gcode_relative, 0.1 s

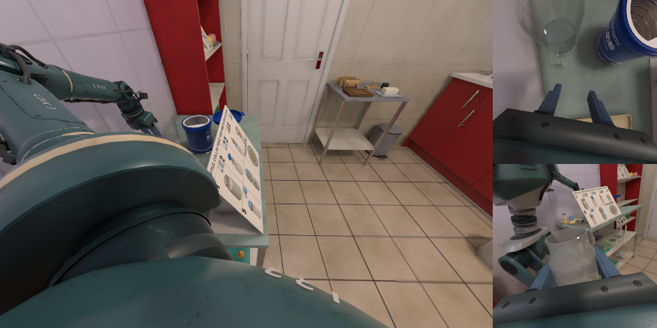R 284 -274 110, -23 97 -10, 97 23 1, 64. L 169 793 156, 23 20 -95, 50 -87 -6, 50. Base. Head 50 42. Camera 83 64 538, 48 57 -67, 77 -64 0

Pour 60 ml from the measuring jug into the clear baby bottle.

T1 G91 G1 X0.0 Y0.0 Z0.0 A0.0 B0.0 C0.0 S53.8
T2 G91 G1 X-0.1 Y10.1 Z2.7 A-0.3 B-1.4 C4.2 S49.9
